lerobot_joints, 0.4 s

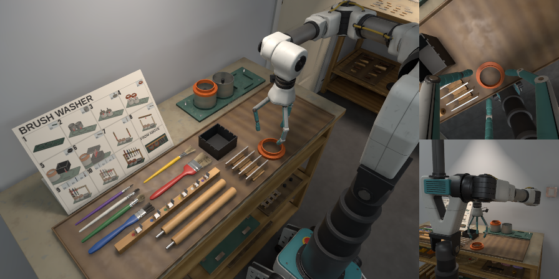R joints 80 30 -88 118 -101 91 59, 353 -14 94, 0 0 -100, -88 -47 0, 90, tips 0 -51 199, 44 26 199, -44 26 199. Torso joints 385. Base. Camera -28 704 851, 48 -50 -72, -71 -71 2
{"j1.pos": 79.6, "j2.pos": 30.2, "j3.pos": -88.1, "j4.pos": 117.9, "j5.pos": -101.0, "j6.pos": 91.3, "j7.pos": 59.2, "grip.pos": 51, "thumb_x.pos": 0.0, "thumb_y.pos": -51.5, "thumb_z.pos": 199.2, "index_x.pos": 44.2, "index_y.pos": 25.7, "index_z.pos": 199.4, "middle_x.pos": -44.3, "middle_y.pos": 25.5, "middle_z.pos": 199.4, "t1.pos": 384.6, "forward.pos": 0.0, "left.pos": 0.0, "turn_left.pos": 0.0}

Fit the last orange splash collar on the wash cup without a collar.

{"j1.pos": 75.9, "j2.pos": 30.0, "j3.pos": -90.8, "j4.pos": 117.4, "j5.pos": -105.7, "j6.pos": 88.7, "j7.pos": 59.5, "grip.pos": 52, "thumb_x.pos": 0.0, "thumb_y.pos": -52.1, "thumb_z.pos": 199.2, "index_x.pos": 44.4, "index_y.pos": 25.9, "index_z.pos": 199.5, "middle_x.pos": -44.5, "middle_y.pos": 25.8, "middle_z.pos": 199.5, "t1.pos": 384.6, "forward.pos": 0.0, "left.pos": 0.0, "turn_left.pos": 0.0}
